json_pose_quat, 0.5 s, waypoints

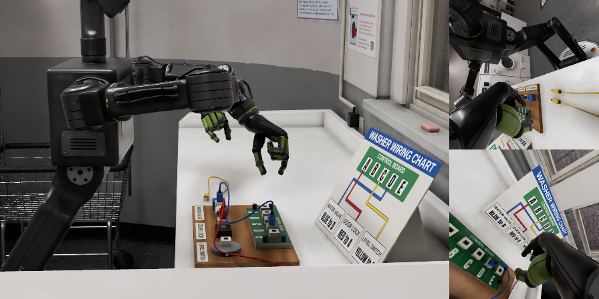R 474 -108 1041, 3 -37 -93, 100 7 0, 15, tips 15 25 124, 15 68 125, 7 43 74, -10 40 66, -21 39 60. L 344 320 1033, 40 -41 -82, 72 69 0, 17, tips 15 -24 125, 15 -70 126, 7 -43 74, -10 -40 66, -22 -39 59. Base. Camera 376 -1820 1478, -1 98 -22, 100 1 0
{"right": {"position": [0.474, -0.108, 1.041], "rotation": [0.138, 0.668, 0.720, -0.130], "gripper": 0.015, "thumb": [0.015, 0.025, 0.124], "index": [0.015, 0.068, 0.125], "middle": [0.007, 0.043, 0.074], "ring": [-0.010, 0.040, 0.066], "little": [-0.021, 0.039, 0.060]}, "left": {"position": [0.344, 0.320, 1.033], "rotation": [0.275, 0.373, 0.878, -0.116], "gripper": 0.017, "thumb": [0.015, -0.024, 0.125], "index": [0.015, -0.070, 0.126], "middle": [0.007, -0.043, 0.074], "ring": [-0.010, -0.040, 0.066], "little": [-0.022, -0.039, 0.059]}, "base": [0.000, 0.000, 0.000]}

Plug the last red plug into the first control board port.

{"right": {"position": [0.478, -0.157, 1.033], "rotation": [0.202, 0.484, 0.789, -0.319], "index": [0.015, 0.068, 0.126]}, "left": {"thumb": [0.016, -0.024, 0.125], "middle": [0.007, -0.043, 0.075], "little": [-0.021, -0.039, 0.059]}}
